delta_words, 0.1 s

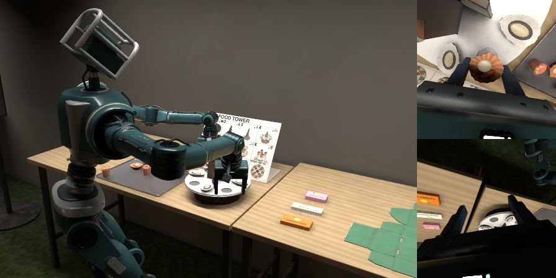R 76 597 1205, 0 95 32, -100 0 -1, 82. L 11 679 1668, 0 100 0, -96 0 29, 61. Base. Camera 1543, 0 32 95, 100 0 0

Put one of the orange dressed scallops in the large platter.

R right 0 tipaway 0 L down 9 near 1 close 2 B500500500
